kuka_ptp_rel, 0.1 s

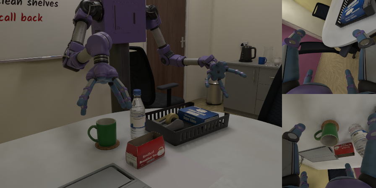R joints 26 29 83 53 -107 3, 690 -526 154, 36 -17 -92, 85 46 25, 195, tips 0 -110 179, 142 0 160, 0 109 179, -143 0 160. L joints 3 23 92 88 -44 30, 708 276 153, 81 -51 -29, -57 -78 -24, 195, tips 0 110 179, 110 0 179, 0 -110 179, -110 0 179. Camera 1499 -977 456, -76 60 -26, 62 78 -2

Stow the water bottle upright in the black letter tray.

R: PTP_REL {A1 0.04, A2 0.08, A3 0.42, A4 0.29, A5 -0.16, A6 -0.24}
R: SET_thumb({thumb_x 0.0, thumb_y 7.0, thumb_z 0.0})
R: SET_index({index_x 1.2, index_y 0.0, index_z -0.6})
R: SET_middle({middle_x 0.1, middle_y -6.0, middle_z -0.1})
